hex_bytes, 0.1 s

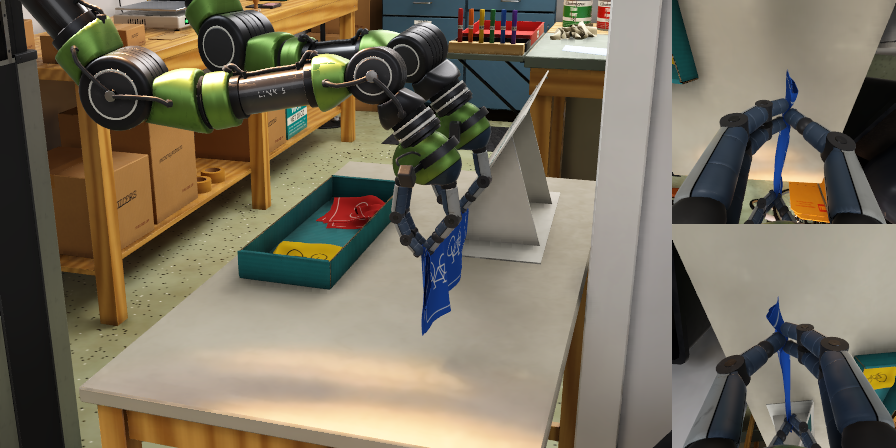R 113 450 1188, -1 100 0, -94 -1 34, 0, tips 0 -7 146, 12 5 148, -12 5 147. L 179 451 1364, -1 100 0, 94 1 -34, 0, tips 0 9 146, 12 -4 147, -12 -3 147. Base. Camera 621, 0 34 94, 100 1 0

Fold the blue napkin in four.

8057FE79F800800800FF48008008008008008008008008007FD8057A0800800800FF7800800800800800800800800800800800800
